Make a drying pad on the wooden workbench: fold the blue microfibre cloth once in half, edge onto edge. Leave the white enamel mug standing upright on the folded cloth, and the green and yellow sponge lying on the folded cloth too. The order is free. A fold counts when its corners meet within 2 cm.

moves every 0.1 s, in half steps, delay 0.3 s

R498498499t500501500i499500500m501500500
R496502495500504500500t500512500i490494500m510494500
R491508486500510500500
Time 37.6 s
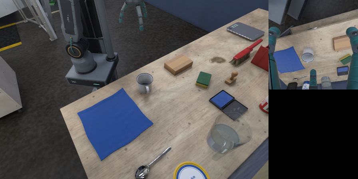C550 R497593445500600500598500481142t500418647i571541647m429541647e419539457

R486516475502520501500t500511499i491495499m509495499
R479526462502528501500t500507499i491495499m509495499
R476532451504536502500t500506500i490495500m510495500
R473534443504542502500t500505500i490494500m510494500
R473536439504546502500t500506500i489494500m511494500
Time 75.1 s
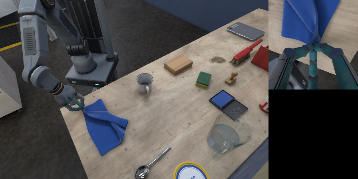C550 R422654356530595508408531475002t500492647i508505648m492505648e401548415

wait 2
R502492501499500497500
R507484504500498496500
R515472506503498490500
R520466508504496488500
R528466512506494485500
R530470516505492482500
R535474520506492480500
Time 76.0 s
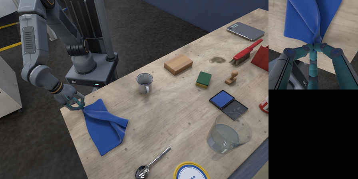C550 R423652356532594508409533475002t500492647i508505648m492505648e401548416

R537478524506492480500
R539482525506492480500
R539486525507492483500
R532492521505492487500
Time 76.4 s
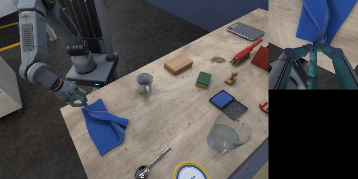C550 R428648358538592512412540473002t500492647i508505648m492505648e401547417

R527494517504494488500
hold
hold
hold
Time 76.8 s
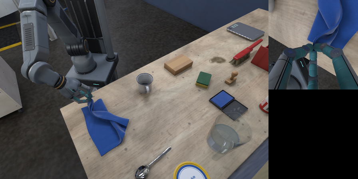C550 R435645363547586517419550471002t500492647i508505647m492505648e402547418

hold
hold
hold
hold
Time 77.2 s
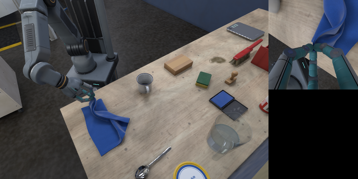C550 R437645364550585518421553470002t500492647i508505647m492505648e402547417

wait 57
R506490505499498502500
R514480507497496505500
R528466512496494512500
R538456518494492515500
R549452523493490519500
R553452528491490518500
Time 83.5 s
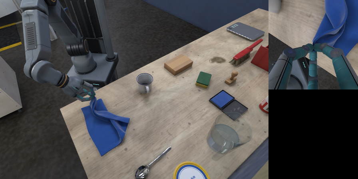C550 R438643364548586518420552468002t500492647i508505647m491505648e403547418

R556460531490488520500
R556470536492488520500
R558484537491490522500
R559496538489492521500
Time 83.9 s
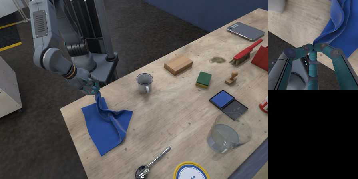C550 R446636368539591517417542462002t500492647i508505647m491505648e407544425

R560506540489492521500
R559514547487492520500
R558520548487492520500i479487485
R556526549486492522500
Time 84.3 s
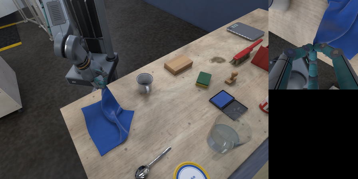C550 R454634373528595514416531456002t500492647i508505647m491505648e411542431

R552530547486492522500
R548534545487492520500
R543542543487494520500
R540548541488494519500
